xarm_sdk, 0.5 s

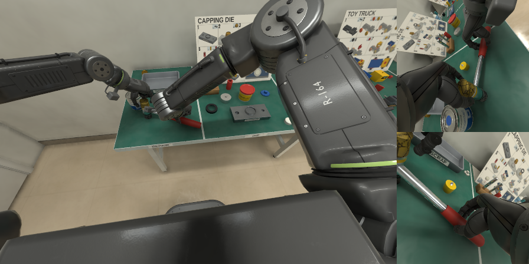R 497 19 36, 0 0 -100, 92 -40 0, 19, tips 12 22 104, 20 53 105, 5 54 105, -9 36 47, -18 35 43. L 547 158 96, 7 16 -98, -41 90 12, 27, tips 13 -12 104, 13 -67 105, 5 -37 62, -8 -34 56, -18 -33 50. Base. Camera 122 -8 488, 54 -7 -84, -13 -99 0
right.set_servo_cartesian([496.6, 18.6, 35.9, 179.9, -0.1, 66.7])
right.set_gripper_position(201)
right.move_thumb(12.4, 21.8, 104.1)
right.move_index(19.8, 53.3, 105.5)
right.move_middle(5.3, 53.6, 104.9)
right.move_ring(-8.6, 35.8, 46.8)
right.move_little(-18.1, 34.8, 42.7)
left.set_servo_cartesian([547.1, 158.3, 96.5, 173.0, 7.3, -156.4])
left.set_gripper_position(284)
left.move_thumb(12.6, -12.3, 104.4)
left.move_index(13.0, -66.9, 105.0)
left.move_middle(5.2, -36.8, 62.0)
left.move_ring(-8.1, -33.8, 55.5)
left.move_little(-17.9, -32.8, 50.2)
base.move(0.0, 0.0, 0.0)

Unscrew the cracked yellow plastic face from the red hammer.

right.set_servo_cartesian([496.7, 18.0, 33.2, 180.0, 0.0, 66.7])
right.set_gripper_position(45)
right.move_thumb(13.9, 39.7, 99.0)
right.move_index(18.6, 43.7, 102.4)
right.move_middle(5.4, 47.7, 102.3)
right.move_ring(-8.7, 36.0, 46.5)
right.move_little(-17.5, 34.0, 43.5)
left.set_servo_cartesian([547.2, 155.3, 97.5, 171.5, 1.9, -197.7])
left.move_thumb(12.2, -11.6, 104.4)
left.move_middle(5.2, -36.8, 61.8)
left.move_ring(-8.1, -33.6, 55.5)
left.move_little(-17.8, -32.7, 49.9)
base.move(0.2, 0.1, 0.0)
